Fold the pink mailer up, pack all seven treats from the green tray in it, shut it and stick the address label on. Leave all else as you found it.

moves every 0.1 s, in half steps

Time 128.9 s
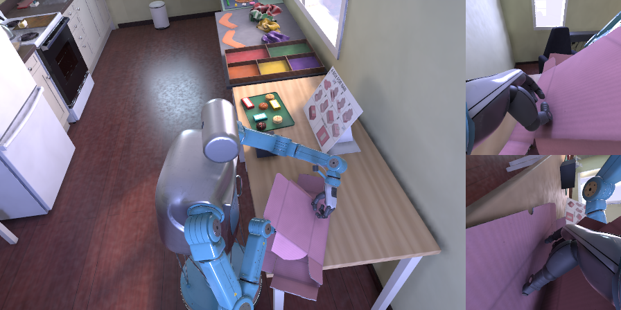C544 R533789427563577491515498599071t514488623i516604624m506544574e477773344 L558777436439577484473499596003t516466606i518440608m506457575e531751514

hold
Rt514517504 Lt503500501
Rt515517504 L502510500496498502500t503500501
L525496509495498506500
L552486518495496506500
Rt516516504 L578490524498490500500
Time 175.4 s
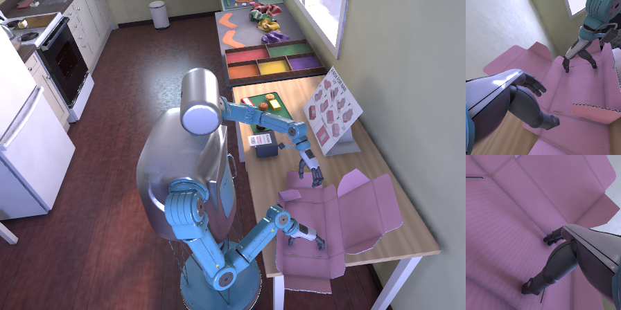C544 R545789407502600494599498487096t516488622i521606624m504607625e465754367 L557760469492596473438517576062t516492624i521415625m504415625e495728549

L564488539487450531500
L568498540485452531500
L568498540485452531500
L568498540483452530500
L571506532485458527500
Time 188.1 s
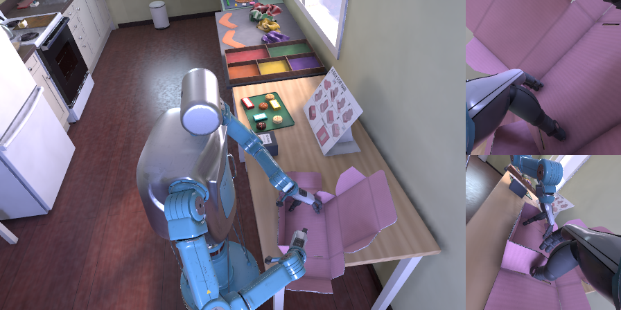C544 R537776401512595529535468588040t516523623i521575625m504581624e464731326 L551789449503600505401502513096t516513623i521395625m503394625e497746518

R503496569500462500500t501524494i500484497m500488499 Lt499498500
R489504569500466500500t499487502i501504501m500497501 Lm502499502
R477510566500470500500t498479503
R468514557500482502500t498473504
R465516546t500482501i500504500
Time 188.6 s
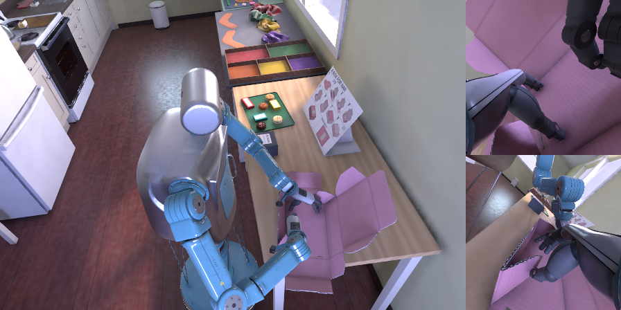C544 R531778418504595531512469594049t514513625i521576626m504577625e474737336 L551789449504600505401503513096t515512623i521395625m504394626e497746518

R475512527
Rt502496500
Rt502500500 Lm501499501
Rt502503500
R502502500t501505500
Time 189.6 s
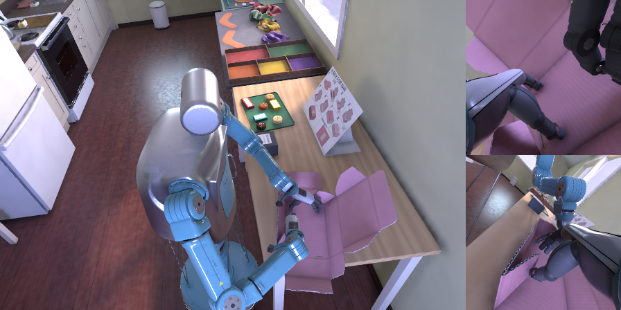C544 R531778418505595531513469594047t515516625i521577625m504577625e473737336 L551789449503600505401502513096t515511622i521395625m504393625e497746518

R534486405500534500500
R522490390500558502500t500497500i500503500m500503500
R524468408498564514500t499490501i500508500m500508500 Lm501499501
R539438434501560526500i500508500
R546426449503558532500
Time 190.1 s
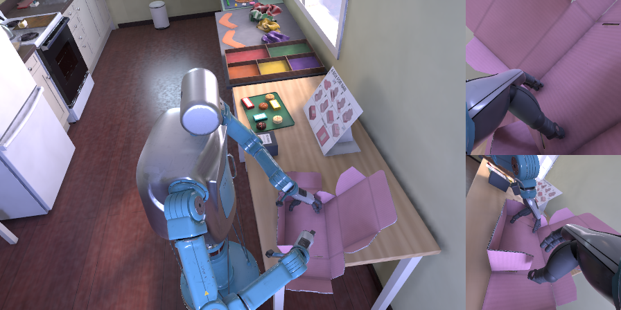C544 R541767393507596527561474575060t515510625i521584625m504584625e464728323 L551789449503600505401502513096t515510622i521395625m504393625e497746518

R546430451505558533500t500499500i500501500m500501500
R548458449511554531500t500496500i500503500m500504500
R554486447519550528500
R556500448523548527500m500503500
R554500447523548527500 Lm501500501
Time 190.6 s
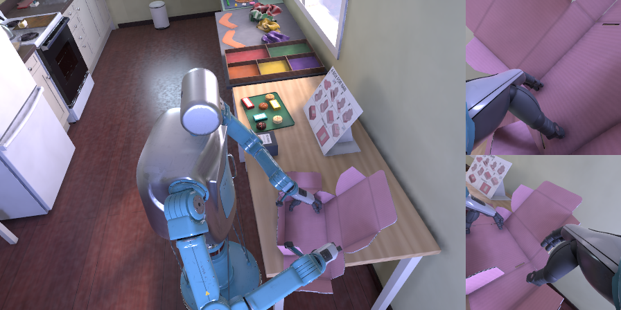C544 R553759379496591540593489534067t515506625i521587625m504588625e467724322 L551789449503600505401502513096t515510623i521395625m504393625e497746518

R552502447523548527500
R554504449522546522500
R569514459513532513500
R585526473506516505500
R593532478502510500500
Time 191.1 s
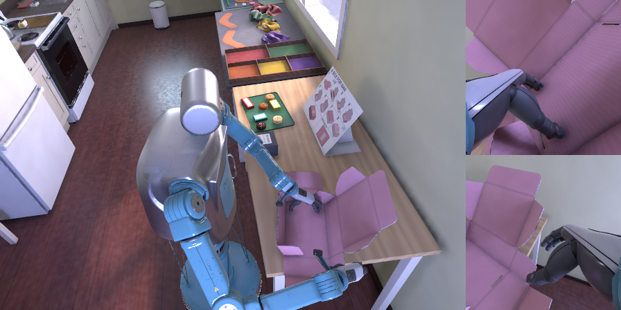C544 R571762369498584554600500504068t515505625i521588625m504588625e476727327 L551789449503600505401502513096t515510623i521395625m504393625e497746518

R587532479500508500500
R554522488 Lm501500500
R521510496498502498500
hold
hold
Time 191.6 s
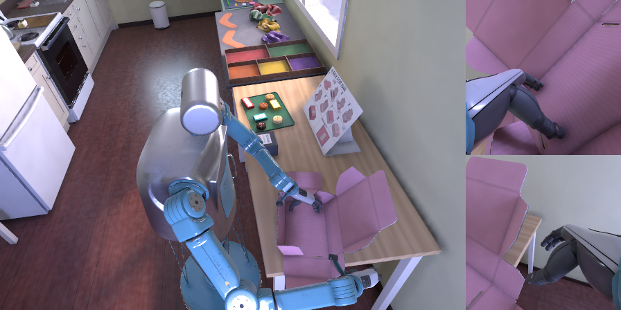C544 R581765367500584554600499501068t515505625i521588625m504588625e485727333 L551789449503600505401502513096t515510623i521395625m504393625e497745518

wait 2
R504502500 Lm501500501
R504504500
hold
Lm501500502
hold
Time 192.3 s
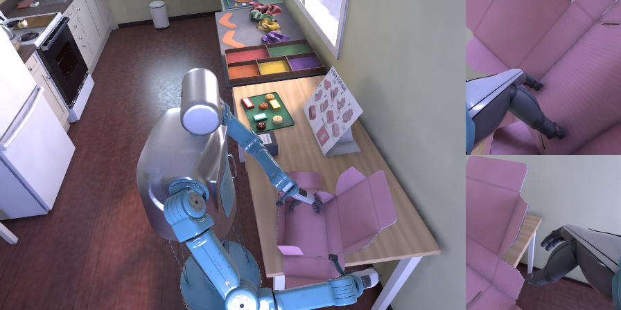C544 R581766367500584554600499501068t515505625i521588625m504588625e485727333 L551789449503600505401502513096t515510623i521395625m504393625e497745518

hold
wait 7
Lm502500500
hold
R508514499
R520550498500496500500
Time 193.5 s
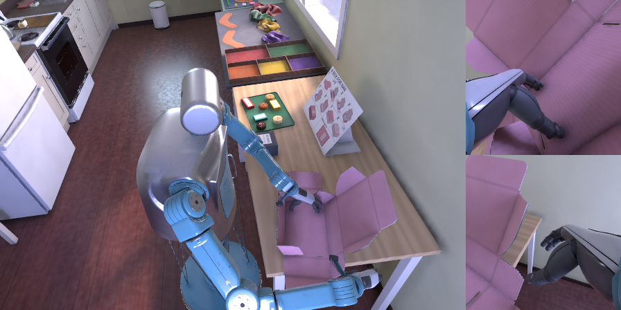C544 R582768366500584554600499502068t515505625i521588625m504588625e486727334 L551789449503600505401502513096t516510623i521395625m504393625e497745518

R528582501500492500500 Lm501500501
R515588506
R502572516
R496544538
R492522553
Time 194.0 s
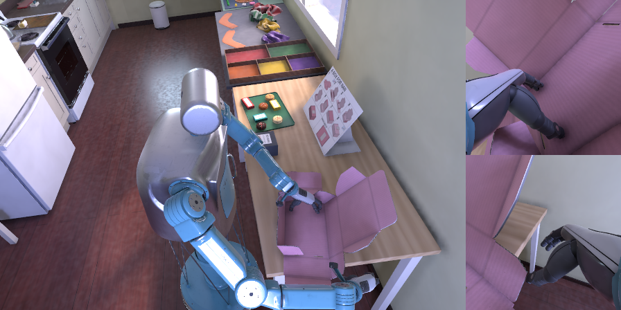C544 R584785371498584554600499505068t515505625i521588625m504588625e491732344 L551789449503600505401502513096t515510623i521395625m504393625e497746518

R483512546
R471504527502500500500
R460488516508500501500
R456474515514500502500t501499499i500502500m500502500
R462470520520504502500t501498499e457506471
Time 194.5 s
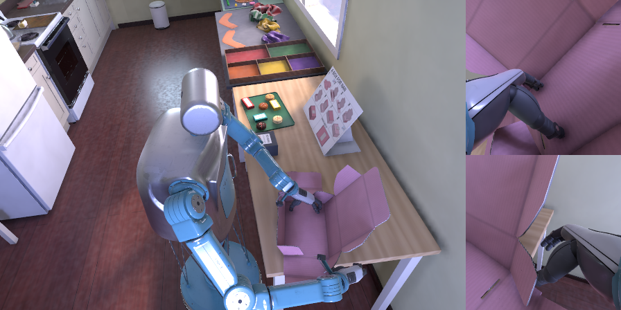C544 R574782380498580560600499504068t515506624i521588625m504589625e482736340 L551789449503600505401502513096t516510623i521395625m504394625e497746518

R469472527526510503500t501496499i500504500m500504500
R474482535528514501500t501495500
R477490542526516501500t501495500
R485500545520518500500t501494500i500502500m500502500
R493506546514516500500t501504500i500496500m500496500
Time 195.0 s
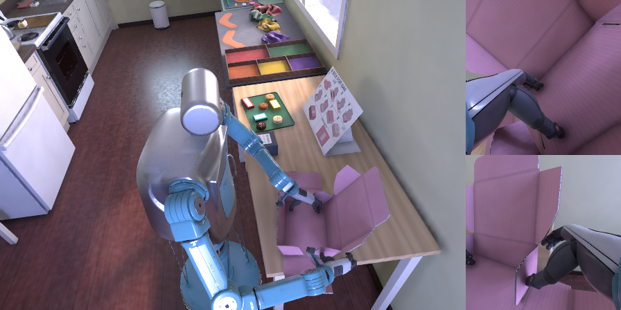C544 R569778390508566575599499490078t515500624i521592625m504592625e471740339 L551789449503600505401502513096t515510623i521395625m504394625e497746518

R497506544510510499500t501506500i500495500m500495500
R500504538510504499500t501511500i500491500m500491500
R502508536512500499500t500513500i500489500m500488500
R502512534512500499500t500513500i500501500m500488500
R495512532t501512500m500488500
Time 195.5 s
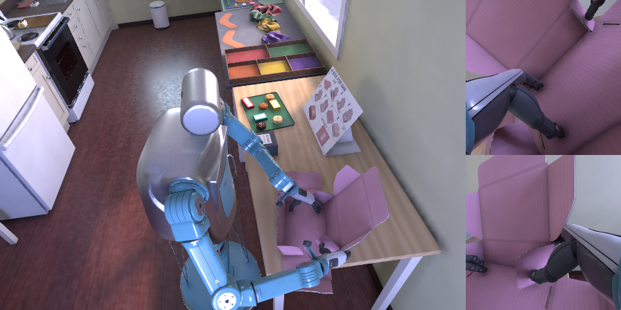C544 R568780400511558581599500487052t514515624i521584625m504578625e470745345 L551789449503600505401502513096t515510623i521395625m504394625e497746518

R491512525t501497500i500505500m500488500
Rm500488500
R497506510m500488500 Lm501501502
Rt501510499i500496500m500501499
R500502502500498500500t502524497i500489500m500501498
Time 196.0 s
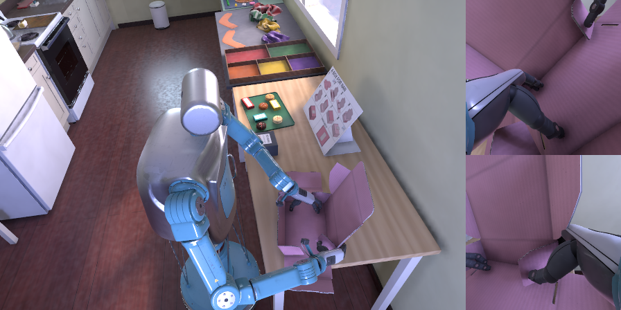C544 R567781403511558581599499487048t515515624i521586625m504568626e469746347 L551789449503600505401502513096t515510623i521395625m504393626e497746518

Rt503534493i499483499m500499497 Lm502501501
R502502500t502524495m500494498
R502502500498500500500t500515496i500486497m500485496
Rt498500502i500494499m500485497
Rt498499501i500494499m501486496
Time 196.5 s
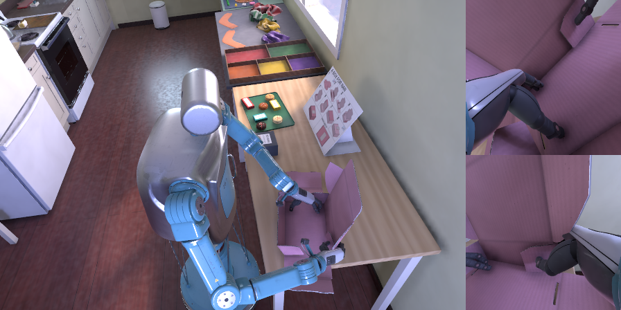C544 R567780403511557581599499487009t516540621i521567623m504560623e469746347 L551789449503600505401502513096t516510623i521395625m504393626e497746518

Rt499501500i500497499m501491497
Rt500507497i500495499 Lm502501500
Rm500495498
Rt501511497i500494499m500490498
Ri500495499m500489497
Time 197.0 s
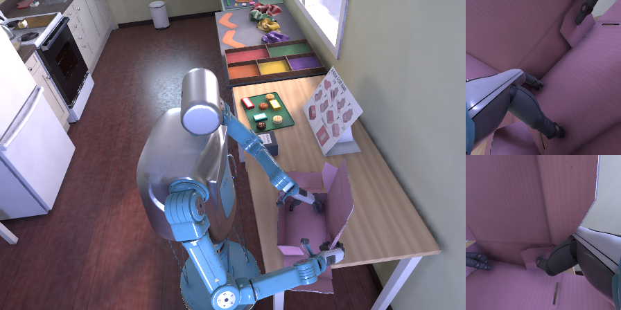C544 R567780403511558581599499487004t516541621i521561623m504558624e469746347 L551789449503600505401502512096t516510623i521395625m504393625e497746518

Rt500511497i500495499m500487496
Rt500512496i500494499m501486495
Rt500513495i500493498m501485494 Lm501502501
Rt501514495
Rt500514495
Rt500512496i500495498m500486494
Rt500511496i500496499m500487495 Lm501502502
Rt500509497i500497499m500489496
Rt499508498i500498500m500490496
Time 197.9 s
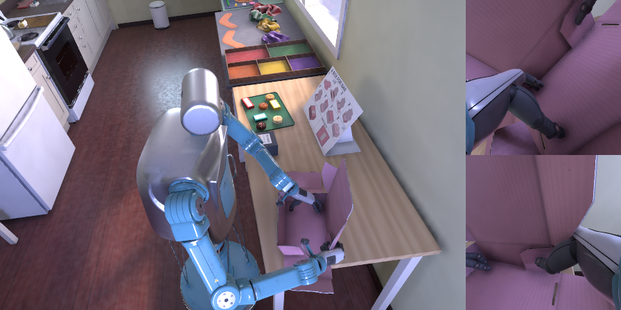C544 R567780402511558581599499487004t516540622i521560623m505557626e469746346 L551789449503600505401502513096t515510623i521395625m504393625e497746518

Rt499505499i500499500
Rt499503499i500501500m500491496
Rt499501499i500502500m500492496 Lm502502501
Rt499499500i500504501m500493497
Rt499499500i500504501m500492497
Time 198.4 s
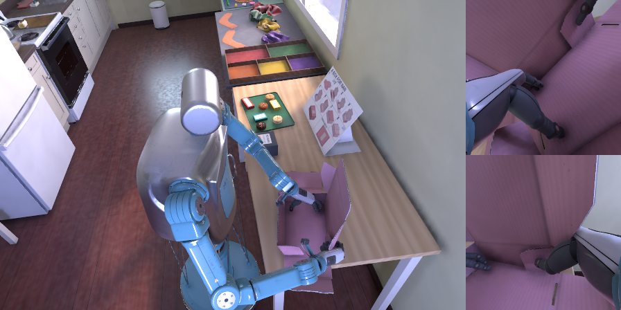C544 R567780402511558581599499487007t515538623i521563624m504557626e469746346 L551789449503600505401502513096t516510623i521395625m504393625e497746518

Rt499503499i500501500m500491496
Rt500508498i500497499m500490496
Rt500509497i500496499
Rt501510497i500496499m501490495
Rt500507498i500499500m501491496
Rt500506498
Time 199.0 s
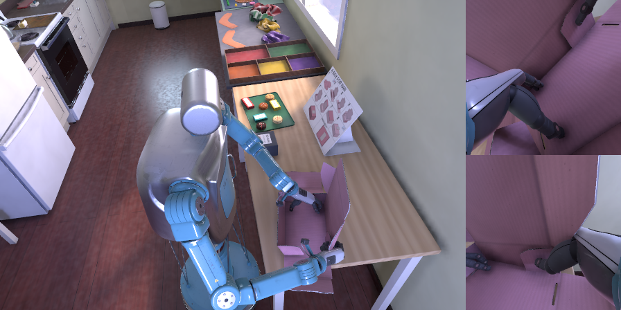C544 R567780402511558581599499487005t515538623i521560623m505556626e469746346 L551789449503600505401502513096t516510623i521395625m504393625e497746518

R502502498t500503499m500495498
R509498491t500500499m499500500
R510494479t500499500i500501500m499501500
R504488464t500499500i500502500m500501500
R499486454t499500500i500501500
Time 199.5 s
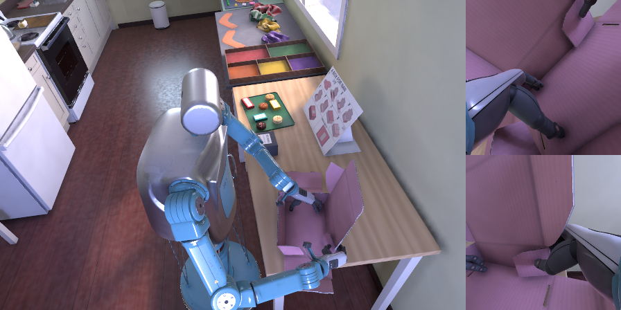C544 R568778397511558581599499487010t515536623i521562624m504559627e470744344 L551789449503600505401502513096t516510623i521395625m504393625e497746518

R502490446t500499500m500500499
R500494442t500495500i500505500m500504499 L498486502
R493496439t500487501i500513501m500515499 L502430502501500506500
R482486442496500502500t500481501i500520502m500518500 L497392490500500504500t500502501m500501500e539478488
R474466445486500502500t500479501i500522502m500520500 L475404467499502506500t499504500m499499499
